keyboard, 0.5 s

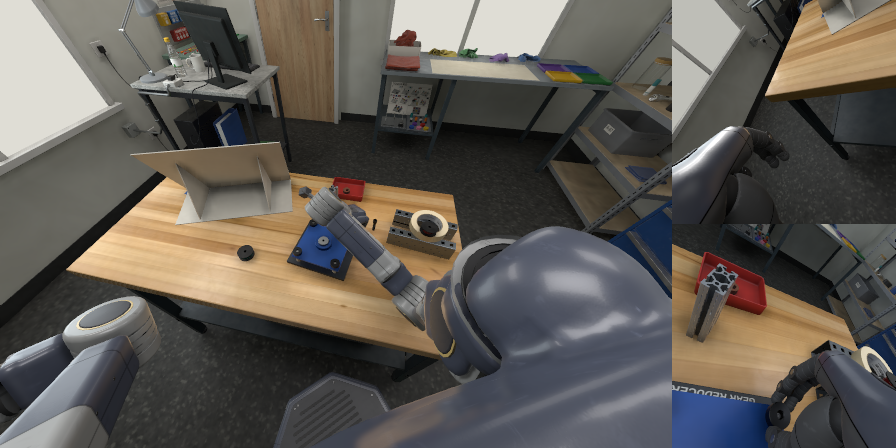R 39 572 455, -1 100 1, 67 0 74, 20, tips 15 27 124, 24 62 126, 6 62 125, -10 43 56, -22 42 51. L -596 493 17, 0 100 0, 50 0 -86, 73, tips 15 -3 125, 24 -91 126, 6 -91 126, -10 -40 66, -21 -39 60. Base. Head -30 50. Camera 1437, 0 76 65, 100 0 0

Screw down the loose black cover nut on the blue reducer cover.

R> r1 e17 x15
